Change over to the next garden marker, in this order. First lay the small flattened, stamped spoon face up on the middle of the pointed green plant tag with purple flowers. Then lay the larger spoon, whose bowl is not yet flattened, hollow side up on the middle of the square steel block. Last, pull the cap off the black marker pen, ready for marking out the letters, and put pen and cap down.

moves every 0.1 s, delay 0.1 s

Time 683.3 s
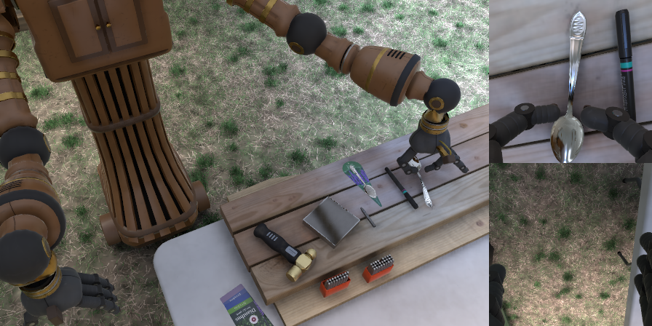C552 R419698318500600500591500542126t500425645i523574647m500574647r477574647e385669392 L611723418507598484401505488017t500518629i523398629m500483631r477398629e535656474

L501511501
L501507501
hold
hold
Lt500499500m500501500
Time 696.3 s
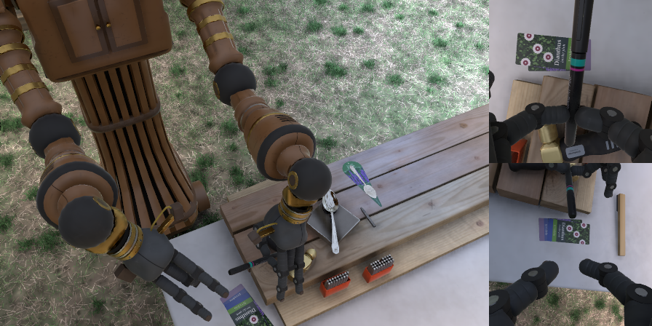C552 R474685333557582504556465425023t500478644i523600631m500519646r477600632e400667400 L506707347470593480450503587003t500513628i523421645m500492630r477416643e490664437

R507506502501501499500 L479499485
R505505502i500503498r500503497 L487498490
Rr500501499 L493499495
hold
hold
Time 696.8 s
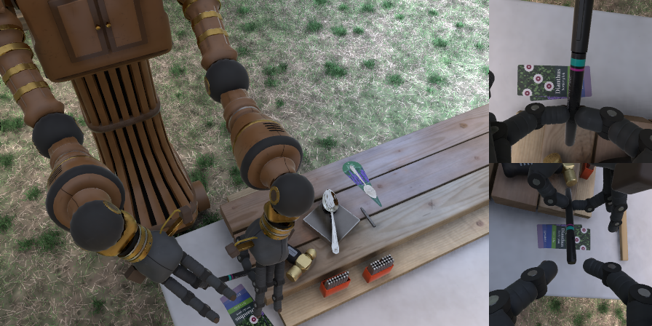C552 R476688334557582504555465424025t500478645i523603629m500520647r477603629e400668400 L500707342469593480453503588003t500513628i523421645m500492630r477416643e488660434

hold
R504506500
R508513500
R511517500
R512517500t500504500m500496500
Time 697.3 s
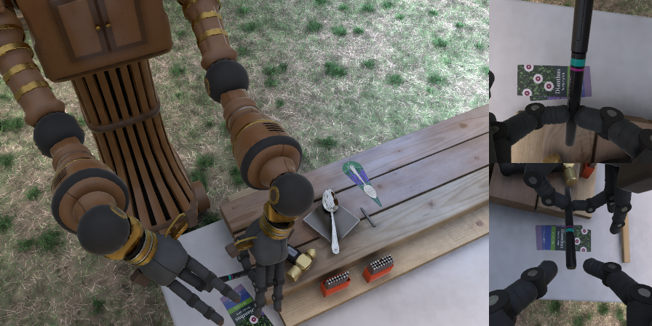C552 R479693333557582504555465424025t500478645i523602630m500520647r477603629e401667401 L500707342469593479453504588003t500513628i523421645m500492630r477416643e488660434

R510513501t500505500m500495500 L500499500
R506508501m500495500
R502504501t500505500m500495500
Rt500505500m500495500
Rm500495500
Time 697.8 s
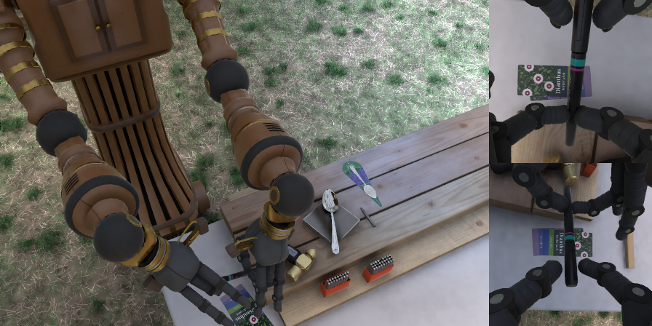C552 R482697334557582504555465424012t500484645i523602630m500514647r477603629e402667401 L500707342469593479453504588003t500513628i523421645m500492630r477416643e488660434

Rt500505500m500495500
Rt500501500m500498499
Rt500508497i500499501m500487494r500497503 Lt500489494i500499499m500518486
Rt500515493i500496503m500476487r500494505
Rt500520489i500493506m500469482r500494505
Rt500519490i500493506m500471483r500494505 Li500502500
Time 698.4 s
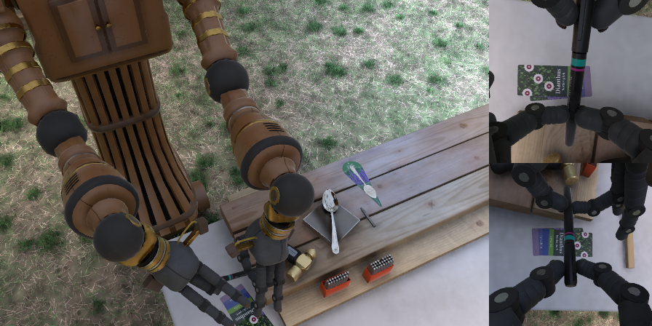C552 R482697334557582504555465424007t500487645i523599632m500511646r477599632e402667401 L500707342469593479453504588003t500513628i523420645m500492630r477416643e488660434

R499499500t500519490i500494505m500470483r500494505 L502500501
R498498499i500494505r500494505 L503501502
R496497498r500493505 L504501503
R493497496i500496502 L506502504
R491496496 L508503504
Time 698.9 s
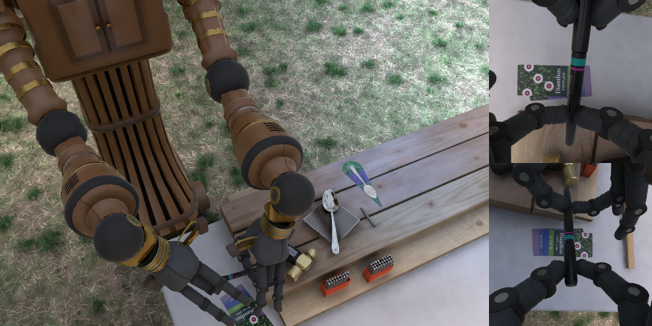C552 R481697333557582504555465424006t500488644i523591639m500511646r477591639e402667401 L501707342469593479453504588003t500513628i523423645m500492630r477416643e488660434

R493496497i500496502r500498501 L507502503
R493496497i500494504r500497502 L507502504
R493496496i500493504 L507503504
R495498498
Ri500498501
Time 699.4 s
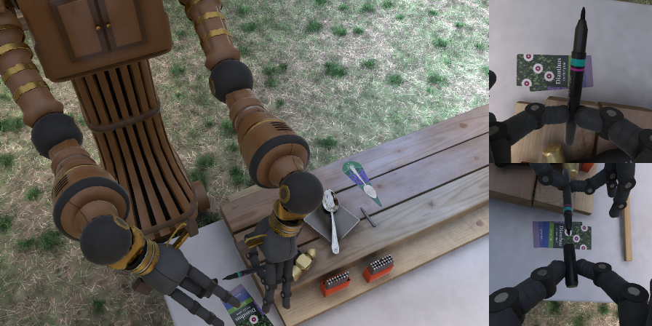C552 R477695331557582504555465424006t500488644i523583643m500511646r477587641e400667399 L505709344469593479453504588003t500513628i523423645m500492630r477416643e490661435

Ri500498501r500500499
L500499501
Rr500500499
Rr500495502
Rt500516492m500473486r500493504 L501499501t500491496m500517488
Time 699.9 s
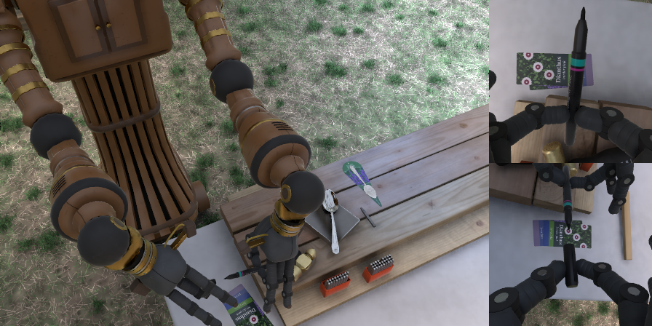C552 R477695331557582504555465424006t500488644i523581644m500511646r477585641e400667400 L505709344469593479453504588003t500513628i523423645m500492630r477416643e490661436

R499501501t500512495i500499500m500479490r500493504 L505498504t500494497m500513491
R499503503500501500500t500509496m500483493r500495502 L510498508t500495498m500511493
R498505504501501501500t500507497i500499500m500486494 L517497514500497499500t500496499m500509494
R498506505502501501500t500506498i500498501m500488496 L522496519501493498500t500497499m500507495
R498508507502501501500t500505498m500490496 L528496524502487497500t500498499m500506496
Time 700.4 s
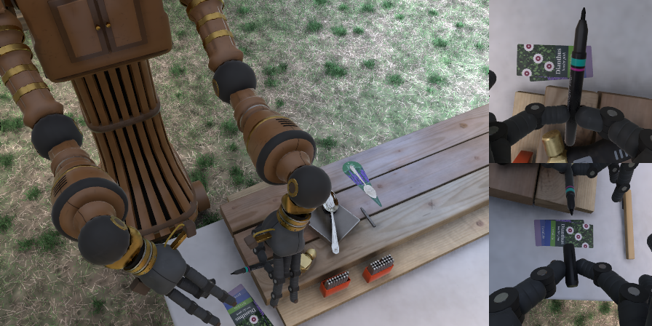C552 R477697332557582504554466423007t500487644i523579645m500512646r477577645e400669401 L510708349470593479450504586004t500514629i523423645m500492630r477416643e493666440

R497510508502502501500t500505499i500499500m500491497r500501500 L534497527502482496500t500498499i500499500
R496511508503502501500t500504499i500502499m500492497r500503499 L537499530503478495500i500497499m500505497r500494496
R496512509504502501500i500504498m500493497r500504498 L538499532504475495500t500498499i500496498r500493495
R496514510505503501500i500506497r500505498 L538500532505473495500i500495498m500504497r500492495
R495516511505504502500t500504498i500505497r500505497 L538501530505472494500i500495498r500492495
